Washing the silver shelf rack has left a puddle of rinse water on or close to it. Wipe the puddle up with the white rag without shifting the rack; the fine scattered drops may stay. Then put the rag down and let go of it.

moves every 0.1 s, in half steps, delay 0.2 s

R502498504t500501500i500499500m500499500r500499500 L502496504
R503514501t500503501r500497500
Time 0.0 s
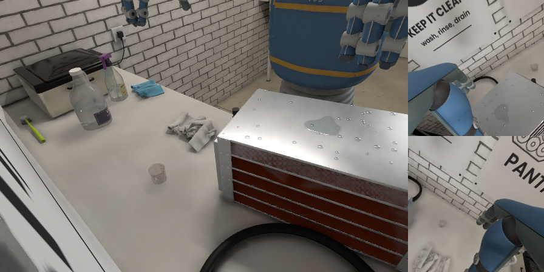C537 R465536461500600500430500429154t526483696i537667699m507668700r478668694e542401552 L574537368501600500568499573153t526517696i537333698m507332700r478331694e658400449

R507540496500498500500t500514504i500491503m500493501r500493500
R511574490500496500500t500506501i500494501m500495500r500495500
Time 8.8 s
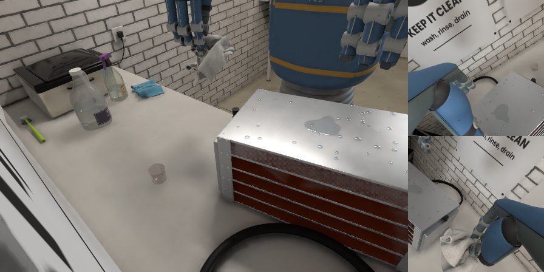C537 R492553437500600499466499406000t530565695i537597701m508582698r478584694e524409543 L574537368501600501568499573153t526517696i537333698m507332700r478331694e658400449

Rt500526490i499476492
hold
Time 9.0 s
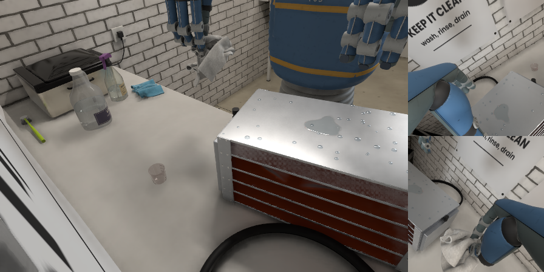C537 R492553437500600499466499406000t530565695i537597701m507580698r478584694e524409543 L574537368501600501568499573153t526517696i537333698m507332700r478331694e658400449

hold
Ri499475491m501493497r500499500
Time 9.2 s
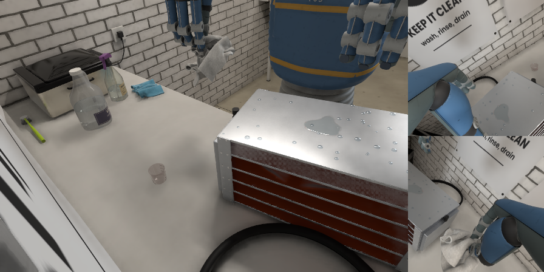C537 R492553437500600499466499406000t530565696i537597701m507580698r478583694e524409543 L574537368501600501568499573153t526517696i537333698m507332700r478331694e658400449

Rt500526489
hold
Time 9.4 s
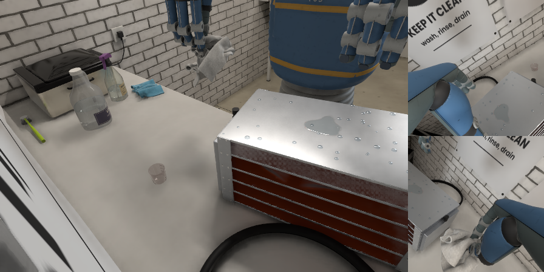C537 R492553437500600499466499406000t530565696i537597701m507581698r478583694e524409543 L574537368501600501568499573153t526517696i537333698m507332700r478331694e658400449

Rt500527489
hold
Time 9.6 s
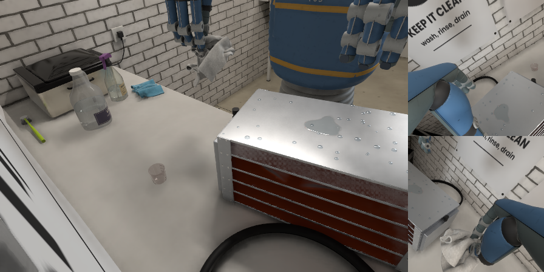C537 R492553437500600499466499406000t530565696i537597701m508580698r478582694e524409543 L574537368501600501568499573153t526517696i537333698m507332700r478331694e658400449

hold
hold
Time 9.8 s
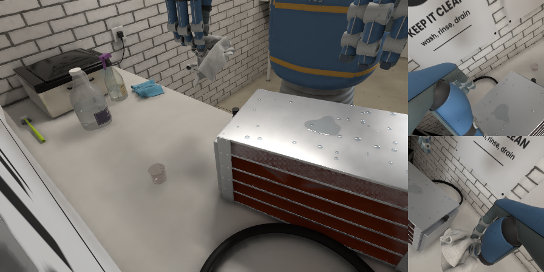C537 R492553437500600499466499406000t531565696i537597701m508580698r478582694e524409543 L574537368501600501568499573153t526517696i537333698m507332700r478331694e658400449

Ri499474491
hold
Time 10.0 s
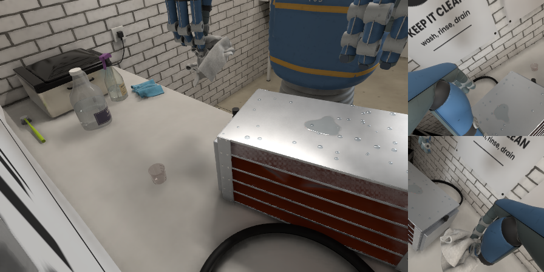C537 R492553437500600499466499406000t531565696i537597701m508580698r478582694e524409543 L574537368501600501568499573153t526517696i537333698m507332700r478331694e658400449

hold
hold
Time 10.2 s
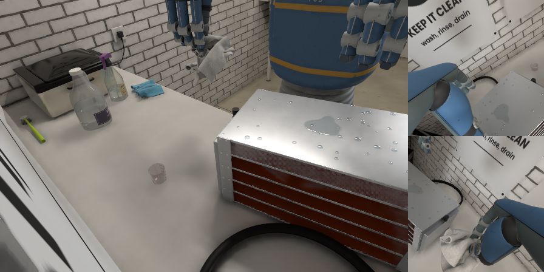C537 R492553437500600499466499406000t531565696i538597701m508580698r478582694e524409543 L574537368501600501568499573153t526517696i537333698m507332700r478331694e658400449

Le498506483
hold
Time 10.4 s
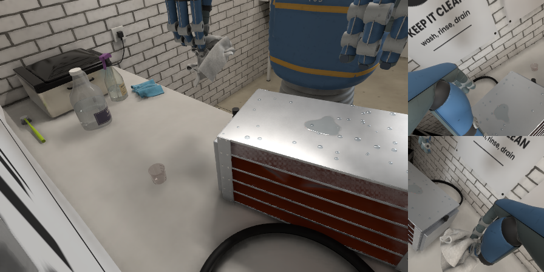C537 R492553437500600499466499406000t531565696i538597701m508580698r478582694e524409543 L574537368501600501568499573153t526517696i537333698m507332700r478331694e658400449

Le504506478
hold
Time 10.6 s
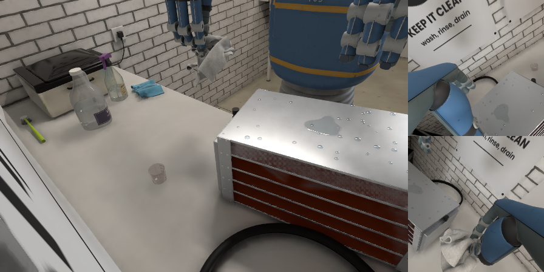C537 R492553437500600499466499406000t531565696i538597701m508580698r478582694e524409543 L574537368501600501568499573153t526517696i537333698m507332700r478331694e658400449

Le505506475
hold
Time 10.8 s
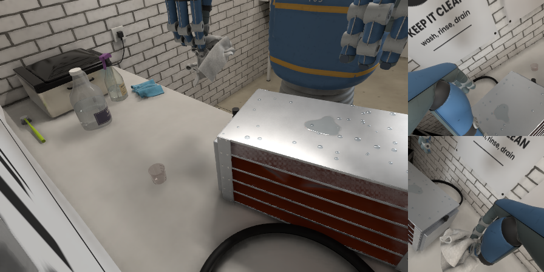C537 R492553437500600499466499406000t531565696i538596701m508580698r478582694e524409543 L574537368501600501568499573153t526517696i537333698m507332700r478331694e659400448

Le505508475
Le506508477
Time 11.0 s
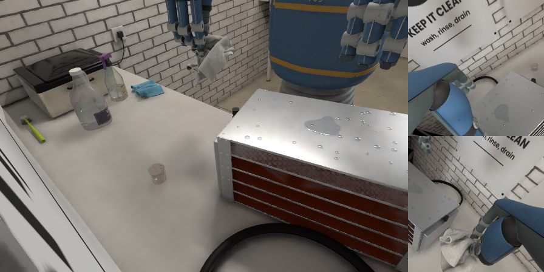C537 R492553437500600499466499406000t531565696i538596701m508580698r478582694e524409543 L574537368501600501568499573153t526517696i537333698m507332700r478331694e660400447

Le507508474
Le507508474
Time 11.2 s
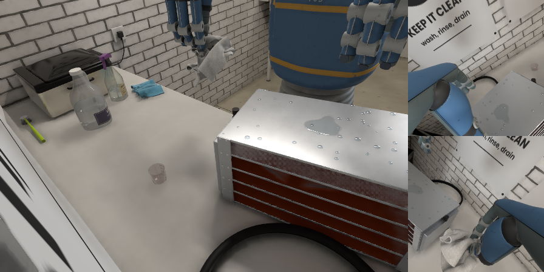C537 R492553437500600499466499406000t531565696i538596701m508580698r478582694e524409543 L574537368501600501568499574153t526517696i537333698m507332700r478331694e661400446

Le507508474
Le509510473
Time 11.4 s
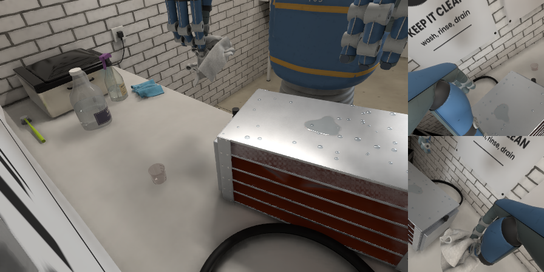C537 R492553437500600499466499406000t531565696i538596701m508580698r478582694e524409543 L574537368501600501568499574153t526517696i537333698m507332700r478331694e663401445

Le509510473
Le511510470
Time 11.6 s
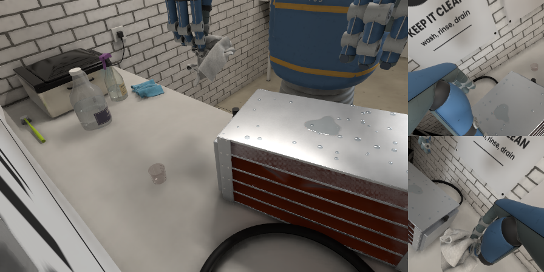C537 R492553437500600499466499406000t531565696i538596701m508580698r478582694e524409543 L574537368501600501568499573153t526517696i537333698m507332700r478331694e664401444

Le513510469
Le514512466
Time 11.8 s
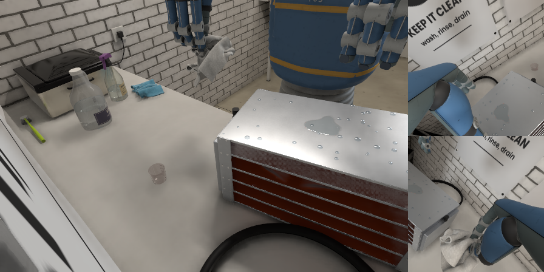C537 R492553437500600499466499406000t531565696i538596701m508580698r478582694e524409543 L574537368501600501568499574153t526517696i537333698m507332700r478331694e666402443

Le518514464
Le520516460
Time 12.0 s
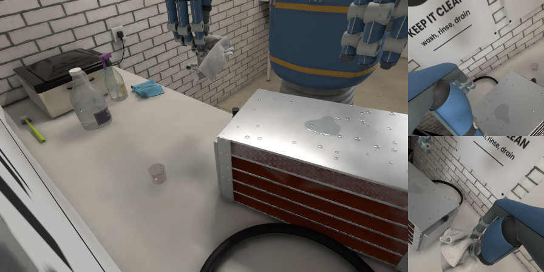C537 R492553437500600499466499406000t531565696i538596701m508580698r478582694e524409543 L574537368501600500568499574153t526517696i537333698m507332700r478331694e668402441

Le524518459
Le528522454
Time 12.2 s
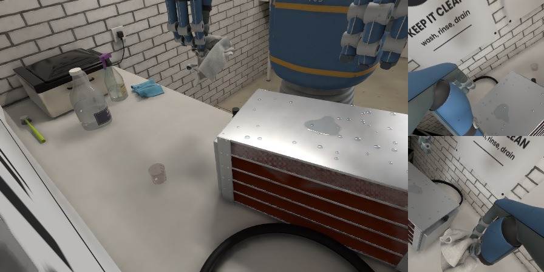C537 R492553437500600499466499406000t531565696i538596701m508580698r478582694e524409543 L574537368501600500568499574153t526517696i537333698m507332700r478331694e670403439

Le531524451
L500498504e534528447
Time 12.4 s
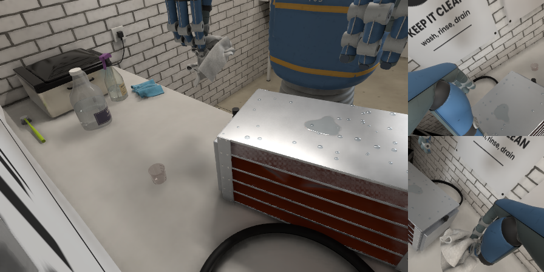C537 R492553437500600499466499406000t531565696i538596701m508580698r478582694e524409543 L574537368501600500568499574153t526517696i537333698m507332700r478331694e673404437

Le537532441
Le540536437
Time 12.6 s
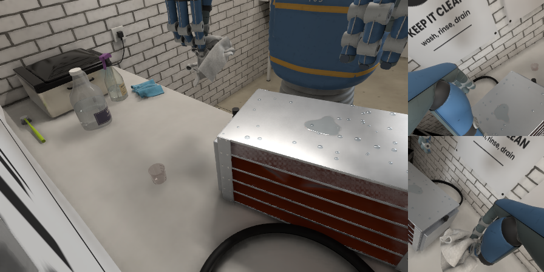C537 R492553437500600499466499406000t531565696i538596701m508580698r478582694e524409543 L574537368501600500568499574153t526517696i537333698m507332700r478331694e676405434

Le541540434
Le542546433
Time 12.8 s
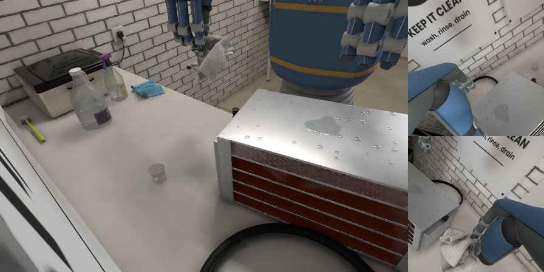C537 R492553437500600499466499406000t531565696i538596701m508580698r478582694e524409543 L574537368501600500568499574153t526517696i537333698m507332700r478331694e680408430

Le542552432
Le542556432
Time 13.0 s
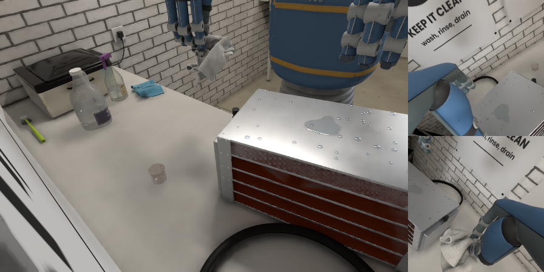C537 R492553437500600499466499406000t531565696i538596701m508580698r478582694e524409543 L574537368502600500568499574153t526517696i537333698m507332700r478331694e684410425

Le539558431
Le534560431
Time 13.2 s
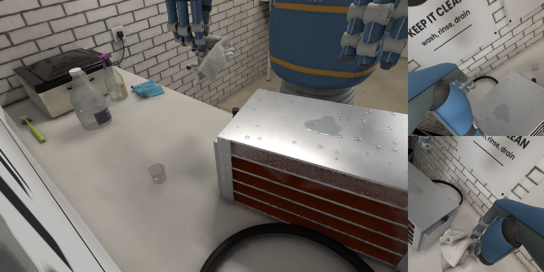C537 R492553437500600499466499406000t531565696i538596701m508580698r478582694e524409543 L574537368501600500568499574153t526517696i537333698m507332700r478331694e689415420

Le531564433
R500498504502498499500 Le528566436
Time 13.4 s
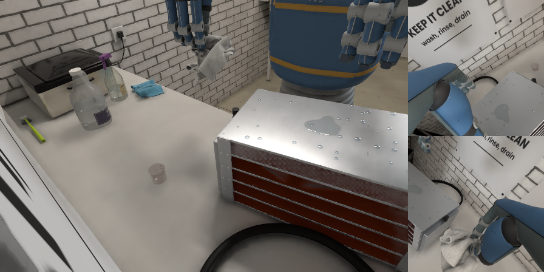C537 R492553437500600499466499406000t531565696i538596701m508580698r478582694e524409543 L574537368501600500568499574153t526517696i537333698m507332700r478331694e694419414

Le525568438
Le522568442
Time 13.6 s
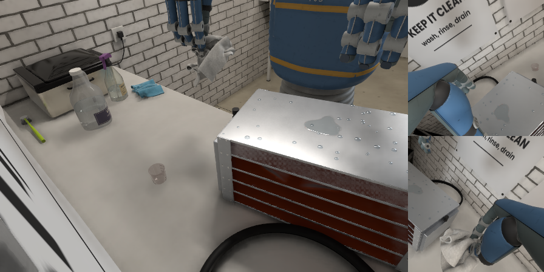C537 R492553437500600499466499406000t531565696i538596701m508580698r478582694e524409543 L574537368501600500567499574153t526517696i537333698m507332700r478331694e697425409

Le517568444
Le514568448
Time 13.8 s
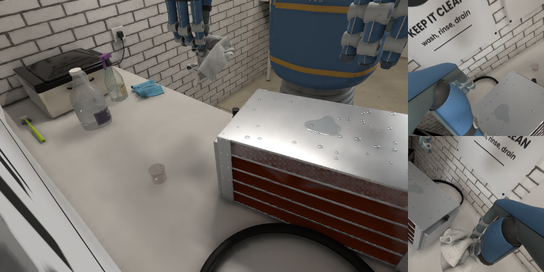C537 R492553437501600500467500406000t531565696i538596701m508580698r478582694e524409543 L574537368501600500568499574153t526517696i537333698m507332700r478331694e701431404

Le510566450
Le508566453
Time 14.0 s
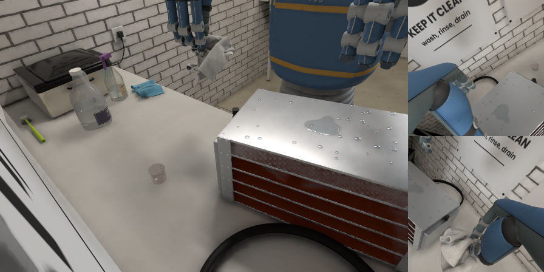C537 R492553437500600500467500406000t531565696i538596701m508580698r478582694e524409543 L574537368501600500568499574153t526517696i537333698m507332700r478331694e703437399

Le504564455
Le501562459
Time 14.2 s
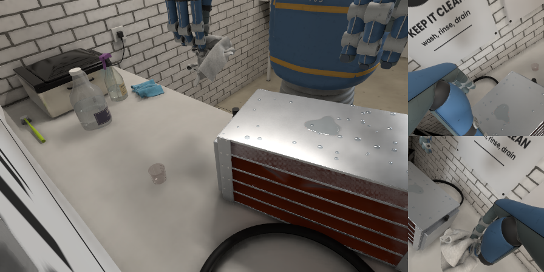C537 R492553437500600500467500406000t531565696i538596701m508580698r478582694e524409543 L574537368501600500568499574153t526517696i537333698m507332700r478331694e705443395

Le499560462
R509498495 L500486504e499548471
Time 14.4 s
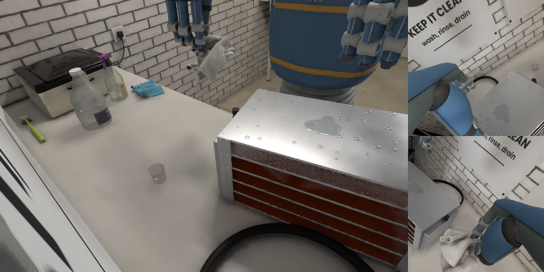C537 R492553437500600500467500406000t531565696i538596701m508580698r478582694e524409543 L574537368501600500568499574153t526517696i537333698m507332700r478331694e706449391

R528498477496496502500 L500464504
R553496455492492502500 L500436504
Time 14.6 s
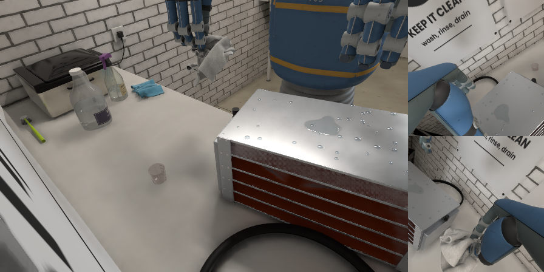C537 R492553437500600500467500406000t531565696i538596701m508580698r478582694e524409543 L574537368501600500568499574153t526517696i537333698m507332700r478331694e707454388

R575496435490490503500 L500414504e494478510
R586496422489488501500 L500400504e490482507
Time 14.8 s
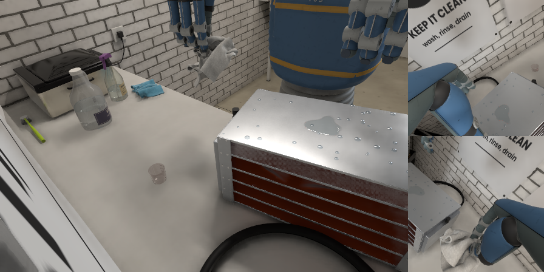C537 R495553434500600498468498405000t531565696i538596701m508580698r478582694e524409542 L574534368501600500568499574153t526517696i537333698m507332700r478331694e708457387

R592498415487488502500 L499396503e488480506
R590500416487488500500 L499404503e487476509
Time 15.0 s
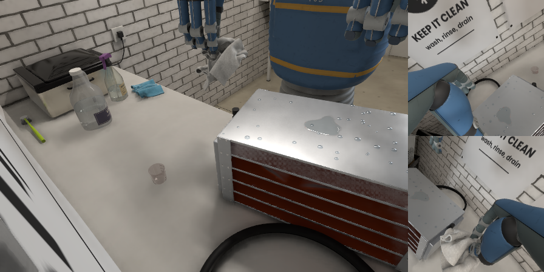C537 R502553427499600495471495404000t531565696i538597701m508580698r478582694e527409539 L574526369501600500568499574153t526517696i537333698m507332700r478331694e708455388

R590498416485488501500 L497422504
R589496419485486501500 L498446505
